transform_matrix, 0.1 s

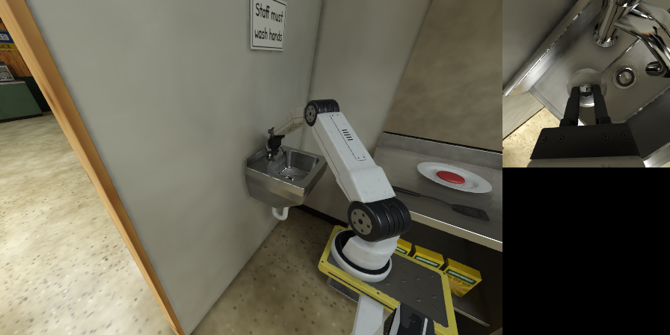R 629 -405 180, 36 -28 -89, -61 -79 0, 20. Camera 163 407 660, 51 -69 -51, -81 -59 0
matrix: 0.705 -0.609 0.364 0.629 -0.542 -0.793 -0.278 -0.405 0.458 -0.001 -0.889 0.180; gripper: 0.020

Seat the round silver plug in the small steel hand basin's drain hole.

matrix: 0.676 -0.649 0.349 0.592 -0.578 -0.761 -0.297 -0.434 0.458 -0.001 -0.889 0.173; gripper: 0.000
